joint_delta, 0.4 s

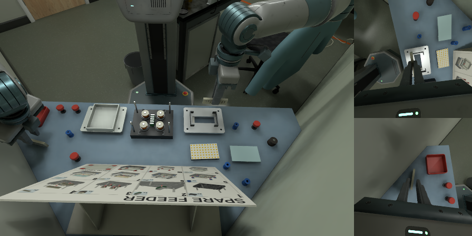R joints 103 33 -121 86 -88 89 -28, 657 -342 59, -9 -39 -91, -98 22 0, 22. L joints 94 52 -92 119 -88 90 -24, 525 259 112, 0 0 -100, 100 -3 0, 7. Torso joints 638. Base. Camera 921 121 578, -56 1 -83, -1 100 2

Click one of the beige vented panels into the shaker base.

R501501500501500500501500 L523348509481532503644493 T499 B500500500
